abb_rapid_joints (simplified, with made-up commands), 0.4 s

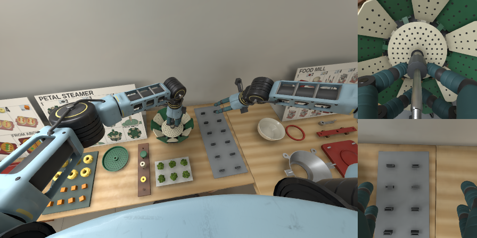R joints 98 72 -123 114 -121 48 -37, 494 -320 174, 42 2 -91, 4 -100 0, 112, tips 18 -66 131, 19 65 131, -19 65 132, -19 -65 131. L joints 70 -1 -93 60 -106 78 38, 484 -50 119, 0 0 -100, 90 -44 0, 19, tips 18 17 130, 19 -18 131, -19 -5 126, -19 6 127. Torso joints 839. Base. Head -9 57. Camera 123 -13 705, 53 -8 -84, -15 -99 0
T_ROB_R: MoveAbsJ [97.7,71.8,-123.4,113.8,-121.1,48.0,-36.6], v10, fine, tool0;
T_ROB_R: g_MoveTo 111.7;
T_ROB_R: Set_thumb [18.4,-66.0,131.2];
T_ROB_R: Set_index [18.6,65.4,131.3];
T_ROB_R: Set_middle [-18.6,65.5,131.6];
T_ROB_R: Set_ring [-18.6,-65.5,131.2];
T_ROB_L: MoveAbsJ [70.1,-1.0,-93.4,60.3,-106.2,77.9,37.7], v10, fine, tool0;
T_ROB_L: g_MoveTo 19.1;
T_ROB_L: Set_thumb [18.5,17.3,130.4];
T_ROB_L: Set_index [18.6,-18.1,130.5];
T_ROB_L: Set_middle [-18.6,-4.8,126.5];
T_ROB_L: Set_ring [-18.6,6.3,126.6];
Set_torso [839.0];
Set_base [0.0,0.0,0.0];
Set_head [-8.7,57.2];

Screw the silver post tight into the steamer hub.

T_ROB_R: Set_thumb [18.4,-65.6,131.2];
T_ROB_R: Set_index [18.6,66.0,131.7];
T_ROB_R: Set_middle [-18.6,65.9,131.4];
T_ROB_R: Set_ring [-18.6,-65.9,131.6];
T_ROB_L: MoveAbsJ [70.7,0.8,-95.0,63.6,-105.2,76.9,18.2], v40, fine, tool0;
T_ROB_L: g_MoveTo 4.7;
T_ROB_L: Set_thumb [18.4,0.8,124.2];
T_ROB_L: Set_index [18.6,7.3,119.0];
T_ROB_L: Set_middle [-18.6,6.4,121.0];
T_ROB_L: Set_ring [-18.6,-5.3,120.3];
Set_base [-0.1,0.2,0.0];
Set_head [-8.6,57.2];
